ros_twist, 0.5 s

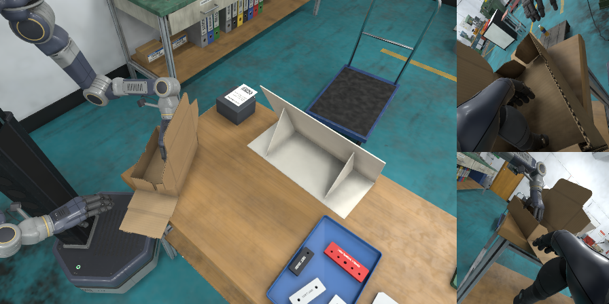R 238 -186 874, 36 33 -87, 64 59 48, 95, tips 15 -8 124, 21 102 125, 4 102 126, -13 103 122, -28 101 104. L 447 50 872, 17 -4 -99, 11 99 -2, 69, tips 15 -5 125, 21 -89 125, 4 -89 125, -12 -90 121, -27 -91 109. Base. Camera 667 -589 1708, -2 61 -79, 100 3 0

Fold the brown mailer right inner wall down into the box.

right_twist: {linear: {x: -0.014, y: -0.020, z: -0.135}, angular: {x: 0.29, y: -0.37, z: -0.38}}
right_gripper: {position: 0.096}
right_thumb: {thumb_x: 0.000, thumb_y: 0.000, thumb_z: 0.000}
right_index: {index_x: 0.000, index_y: 0.000, index_z: 0.000}
right_middle: {middle_x: 0.000, middle_y: 0.000, middle_z: 0.000}
right_ring: {ring_x: 0.000, ring_y: 0.000, ring_z: 0.000}
right_little: {little_x: 0.000, little_y: 0.000, little_z: 0.000}
left_twist: {linear: {x: -0.001, y: -0.001, z: -0.020}, angular: {x: 0.00, y: 0.00, z: 0.00}}
left_gripper: {position: 0.070}
left_thumb: {thumb_x: 0.000, thumb_y: 0.000, thumb_z: 0.000}
left_index: {index_x: 0.000, index_y: 0.000, index_z: 0.000}
left_middle: {middle_x: 0.000, middle_y: 0.000, middle_z: 0.000}
left_ring: {ring_x: 0.000, ring_y: 0.000, ring_z: 0.000}
left_little: {little_x: 0.000, little_y: 0.000, little_z: 0.000}
cmd_vel: {linear: {x: 0.000, y: 0.000}, angular: {z: 0.000}}
